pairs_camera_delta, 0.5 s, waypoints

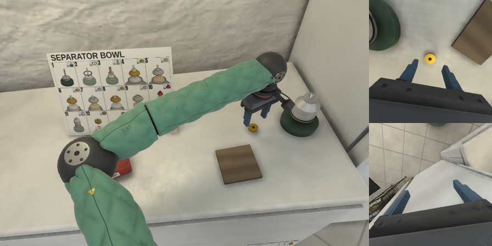R 720 30 445, 8 62 78, -97 -14 21, 110. L 240 -16 750, 8 61 78, -89 39 -22, 61. Camera 662, -8 -62 -78

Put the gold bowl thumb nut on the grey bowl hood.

R: position x=+0 y=+0 z=-1 rotation rx=+0.1 ry=-0.1 rz=+0.0 | L: position x=+6 y=+31 z=+39 rotation rx=+0.8 ry=+8.8 rz=+11.4 grip=-5
